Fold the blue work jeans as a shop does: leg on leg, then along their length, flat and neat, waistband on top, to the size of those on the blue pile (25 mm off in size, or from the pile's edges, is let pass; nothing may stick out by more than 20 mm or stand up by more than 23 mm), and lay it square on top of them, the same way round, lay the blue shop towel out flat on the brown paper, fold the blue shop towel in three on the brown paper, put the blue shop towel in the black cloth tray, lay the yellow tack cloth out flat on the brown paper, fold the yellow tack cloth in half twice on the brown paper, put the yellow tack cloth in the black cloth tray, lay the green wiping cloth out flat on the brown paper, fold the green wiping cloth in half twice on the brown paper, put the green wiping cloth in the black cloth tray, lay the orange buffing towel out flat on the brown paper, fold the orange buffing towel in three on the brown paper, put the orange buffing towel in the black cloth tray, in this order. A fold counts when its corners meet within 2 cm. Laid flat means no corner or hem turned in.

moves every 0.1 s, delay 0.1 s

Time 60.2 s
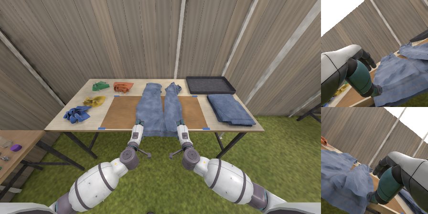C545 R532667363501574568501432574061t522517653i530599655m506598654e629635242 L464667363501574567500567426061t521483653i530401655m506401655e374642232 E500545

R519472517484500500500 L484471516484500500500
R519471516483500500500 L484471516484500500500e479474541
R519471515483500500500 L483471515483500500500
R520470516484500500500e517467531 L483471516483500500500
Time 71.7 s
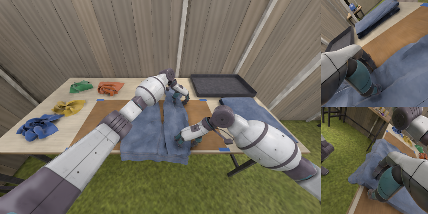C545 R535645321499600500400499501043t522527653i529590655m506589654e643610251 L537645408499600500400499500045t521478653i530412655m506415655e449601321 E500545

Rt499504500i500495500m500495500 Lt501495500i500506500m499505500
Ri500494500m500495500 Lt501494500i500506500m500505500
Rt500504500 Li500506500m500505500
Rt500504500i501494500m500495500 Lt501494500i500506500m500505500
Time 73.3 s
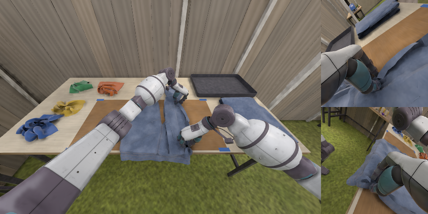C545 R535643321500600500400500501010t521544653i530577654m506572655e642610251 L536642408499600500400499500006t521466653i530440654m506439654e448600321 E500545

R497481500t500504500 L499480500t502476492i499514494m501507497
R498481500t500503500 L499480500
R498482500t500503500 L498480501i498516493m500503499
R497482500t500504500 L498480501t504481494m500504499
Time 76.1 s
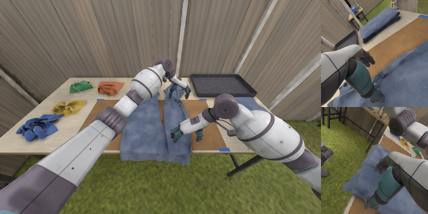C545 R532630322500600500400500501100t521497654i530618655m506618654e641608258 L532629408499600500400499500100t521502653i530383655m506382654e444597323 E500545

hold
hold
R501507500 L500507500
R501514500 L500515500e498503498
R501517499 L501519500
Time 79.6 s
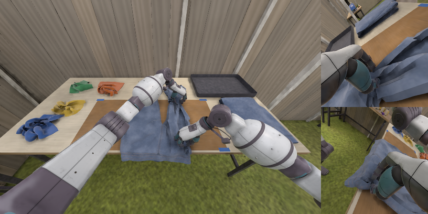C545 R533644322500600500400500501012t522543650i529573652m506576653e641611253 L533644408499600500400499500015t523460650i529427652m506422652e445601320 E500545

Rm500498501 Lt499503501i500501501
Rt500497501 Lt499503501m500502500
Rt499497501 Lt499503502i500501501m500502501
Ri500500501 Lt499503502
hold
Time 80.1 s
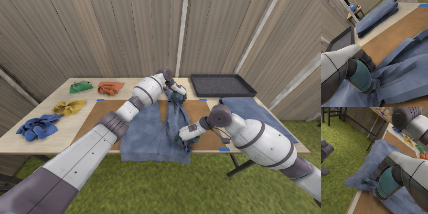C545 R533644322500600500400500501018t522537652i529575653m506575654e641611253 L533644408499600500400499500018t522464652i529426654m506424654e445601321 E500545

Lm500502500
Lt500501500i500502500
Lm500502500
Lm500502500
hold
Rt500499500
Rt500504500i500498499m500498500 Lt500496500i500504499m500503499
Rt501512498i500492498m500495499 Lt500488498i500509497m500505498
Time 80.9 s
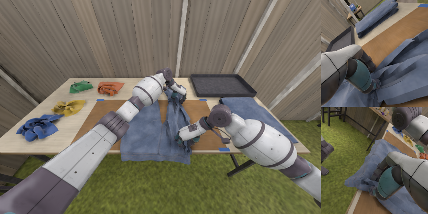C545 R533644322500600500400500501019t522535653i529575654m506574654e641611253 L533644408499600500400499500018t522464652i529427655m506426655e445601321 E500545

Rt502521494i500487495m500492497 Lt501479494i500515494m500508496
Rt502522493i500485495m501491497 Lt502476493i500516494m500509497
Rt502517494m501493498 Lt502478493i500514495
Lm501506498
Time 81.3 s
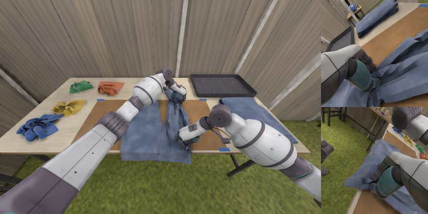C545 R533644322500600500400500501001t522547650i529567652m506569653e641611253 L533644408499600500400499500008t522460652i530432653m506431653e445601321 E500545

Rt502516494i500489496m500493497 Lt502478493i499515495m501507498
Ri500488496m500492497 Lt501477492
Rt502517494 Li499515494m500508497
Ri499487495m500492497 Lt502475492i499516494m500508497
Rt501518494m500492497
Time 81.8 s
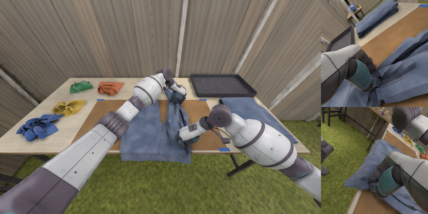C545 R533644322500600500400500501000t523547651i530566653m506568654e641611253 L533644408499600500400499500006t522460653i530433654m506433653e445601321 E500545

Rt501519494i499487495m500491497
Lt502474491i500517493m501508497
Rt501515494i500490496m501495497
Rt500498499i500507500m501510500
Rt499474502i500526502m500529501 Lm500508496
Rt499465502i500532501m500534500 Li498517493
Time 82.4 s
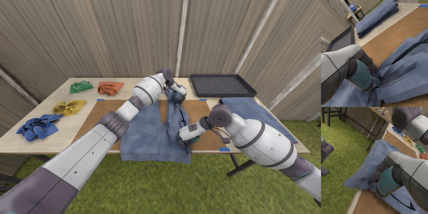C545 R533644322500600500400500501001t522547651i530567653m506569654e641611253 L533644408499600500400499500005t523460653i531434654m507434654e445601321 E500545

Rt499464501i500526501m500526500
Rt500481500i500517500m500516499
Rt500495500i500508500m500509499 Lt502473491
Rt500502501i500505500m500507500
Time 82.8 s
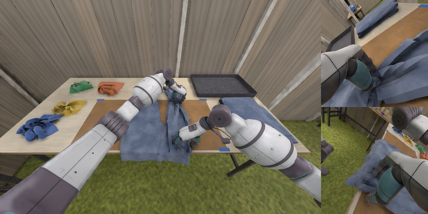C545 R533644322500600500400500501070t521510653i530599655m506602654e641611253 L533643408499600500400499500005t522460653i529434654m506434654e445601321 E500545

Rt500503500i500503500 Lm501508497
Rm500501500 Li500518493
hold
Ri500501499m501498500 Lt502472490m500508496
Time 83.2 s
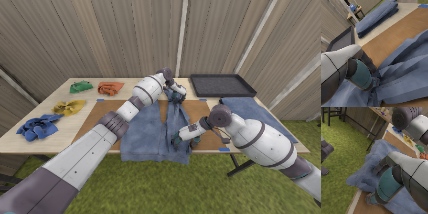C545 R533644322500600500400500501074t521512653i530604655m506608654e641611253 L533643408499600500400499500005t522460653i530434655m506435654e445601321 E500545

Rm500497500
Rm500496500 Lm500509496
Li497518492
Ri500500501m500498501
Ri500499501
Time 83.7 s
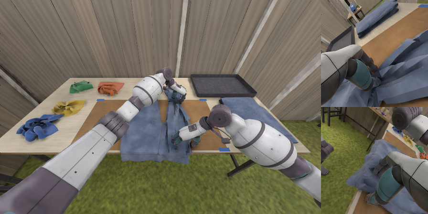C545 R533644322500600500400500501072t521512653i530604654m506604654e641611253 L533643408499600500400499500005t523460653i532435655m506435654e445601321 E500545

R501493500500500501500
R503483500500501503500
R505476500500502505500
R505474499500502506500
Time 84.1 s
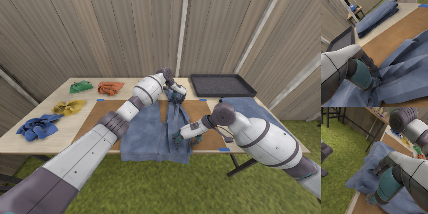C545 R534639321497600500400497502071t521512653i530603655m506603655e642610253 L533643408499600500400499500005t523460653i532435655m506435654e445601321 E500545

R510481496500503508500
R518492490501504511500
R523500485501504513500e528475453
R524503484501504513500
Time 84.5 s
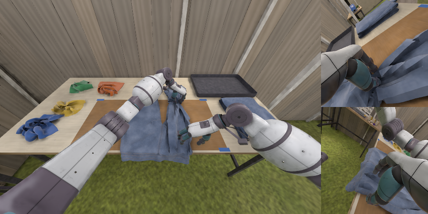C545 R539632318484599502402484506071t521512653i530603655m506603655e649604244 L533643408499600500400499500005t523460653i532435655m506435654e445601321 E500545

R523504486501504512500e523470456
R521505488501504511500
R520504489501503510500
R519505489501503510500
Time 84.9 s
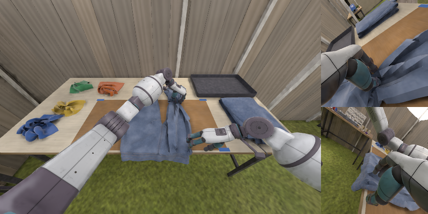C545 R547633312467594505407466512071t521512653i530603655m506603655e659592225 L533644408499600500400499500005t523460653i532435655m506435654e445601321 E500545

R519505489501503510500
R518506489501503510500
R515509489501503510500e490518462
R509517491501503509500
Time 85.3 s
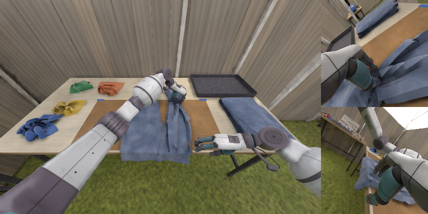C545 R555634307453588509413452515071t521512653i530603655m506603655e661588209 L533644408499600500400499500005t523460653i532435655m506435654e445601321 E500545

R502524494501502508500
R499528496501502508500
R498526496501502508500
R498516497
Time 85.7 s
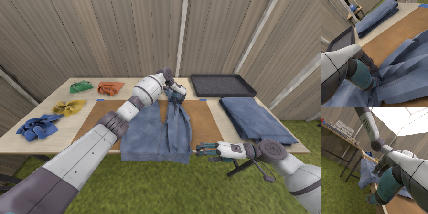C545 R555644305442580513421440517071t521512653i530603655m506603655e652601197 L533643408499600500400499500005t523460653i532435655m506435654e445601321 E500545

hold
hold
hold
hold
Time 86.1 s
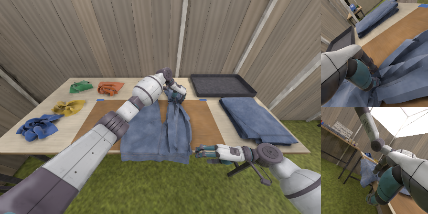C545 R555646304440579514423439517071t521512653i530603655m506603655e649606194 L533643408499600500400499500005t523460653i532435655m506435654e445601321 E500545

R500503496502504506500t500498500i500502500m500502500
R500506492504508511500t500495500i500506500m500506500
R500509489505509512500t500491500i500509500m500509500
R499508489506509512500t500492500i500508500m500508500
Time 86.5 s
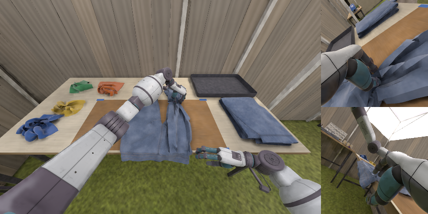C545 R555647302434572521431430520077t521510653i530607655m506607655e643611186 L533643408499600500400499500005t523460653i532435655m506435654e445601321 E500545

R499509489506510513500e459524461
R499509490505510513500
R499509490505510512500
R498509490505509512500
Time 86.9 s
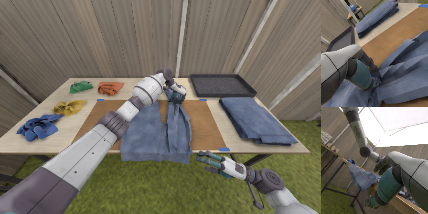C545 R554650298426556538449417522090t521503653i530613655m506613655e626622170 L533644408499600500400499500005t523460653i532435655m506435654e445601321 E500545

R498509491505509512500
R496508492505509512500
R490509496504507509500
R484509502503504506500
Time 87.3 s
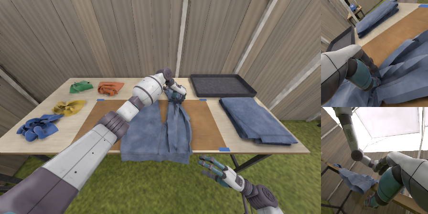C545 R552653294424539552467408521090t521503653i530613655m506613655e605631158 L533644408499600500400499500005t523460653i532435655m506435654e445601321 E500545

R478509509501502503500e483512505
R473508513
R473507514
R475506513500500500500e492510511
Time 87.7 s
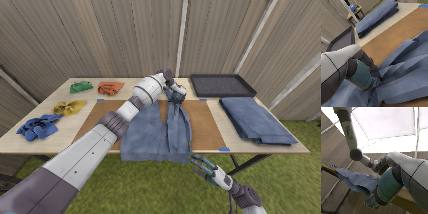C545 R542657299424534554472406520090t521503653i530613655m506613655e595637159 L533644408499600500400499500005t523460653i532435655m506435654e445601321 E500545

R479504513
R482502514
R483500514
R484500512
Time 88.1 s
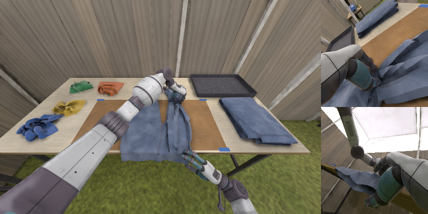C545 R533658305423534554472406520090t521503653i530613655m506613655e591641165 L533644408499600500400499500005t523460653i532435655m506435654e445601321 E500545

R491500508
hold
hold
hold
R500500500t500503500m500499500
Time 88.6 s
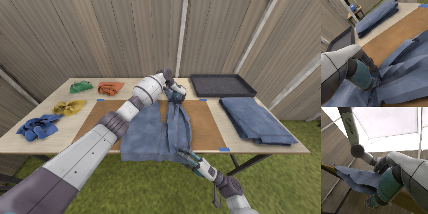C545 R530658307424534555472406520090t521503653i530613655m506613655e590644168 L533644408499600500400499500005t523460653i532435655m506435654e445601321 E500545

R500500499t500506500i500497500m500495500
R501500499
R501499498t500505500i500497500m500495500
R501498498t500505500i500497500m500495500
R502498497i500497500m500495500
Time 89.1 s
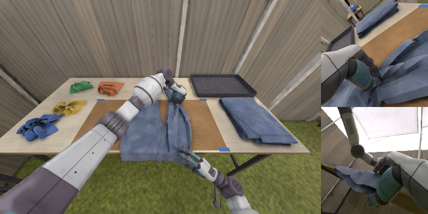C545 R530658306424534555472406520081t521509653i530610655m506609655e590643167 L533644408499600500400499500005t523460653i532435655m506435654e445601321 E500545

R502498497t500504500i500497500m500495500
R502498496t500504500i500496500m500495500
R502497496t500504500m500495499e505496496
R502497497t500504500i500496499m500494499
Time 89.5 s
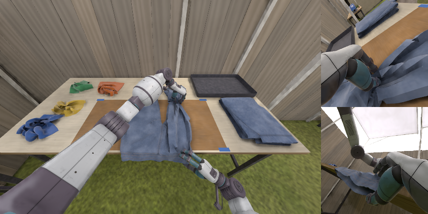C545 R531656305424534555472406520071t522513653i530607655m506603655e590642165 L533644408499600500400499500005t523460653i532435655m506435654e445601321 E500545

R502498497t500504500i500496500m500495500
R502498497i500495500m500495500
R502498497t500503500i500495500m500495500
R502498498t500503500i500495500m500495500
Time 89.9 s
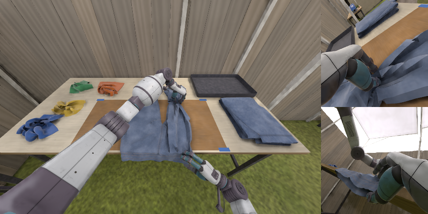C545 R532655303424534555472406520061t522518653i530601655m506596654e591641164 L533644408499600500400499500005t523460653i532435655m506435654e445601321 E500545

R501499499t500504500i500495500m500495500
Rt500504500i500495500m500495500
Rt500504500i500495500m500495500
Rt500504500i500495500m500495500
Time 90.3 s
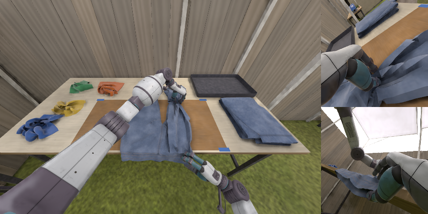C545 R532655302424534555472406520051t522522653i530595655m506590654e592640163 L533644408499600500400499500005t523460653i532435655m506435654e445601321 E500545

Rt500504500i500495500m500495500
Rt500504500i500495500m500495500
Rt500504500i500495500m500495500
Rt500504500i500495500m500495500
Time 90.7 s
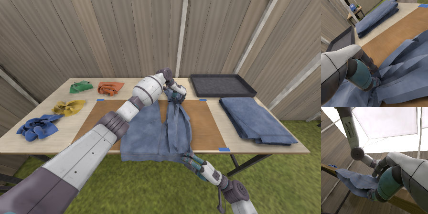C545 R532655302424534555472406520041t522526653i530589655m506584654e592640163 L533644408499600500400499500005t523460653i532435655m506435654e445601321 E500545

Rt500504500i500495500m500495500
Rt500504500i500495500m500495500
Rt500505500i500495500m500495500
Rt500505500i500495500m500495500
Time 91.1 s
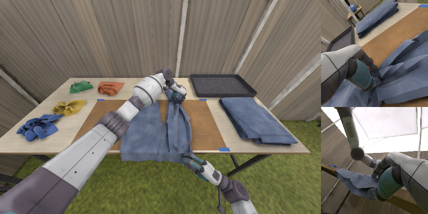C545 R532655302424534555472406520030t522530653i530583655m506578654e592640163 L533644408499600500400499500005t523460653i532435655m506435654e445601321 E500545

Rt499505500i500495500m500495500
Rt499505500i500495500m500495500
Rt500505500i500495500m500495500
Rt500505500i500495500m500495500
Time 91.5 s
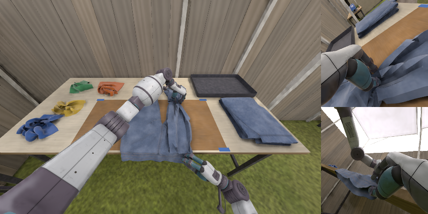C545 R532655302424534555472406520019t521536653i530577655m506572655e592640163 L533644408499600500400499500005t523460653i532435655m506435654e445601321 E500545

Rt500505500i500494500m500494500
Rt500505500i500494500m500494500
Rt500505500i500494500m500494500
Rt500506500i500494500m500494500
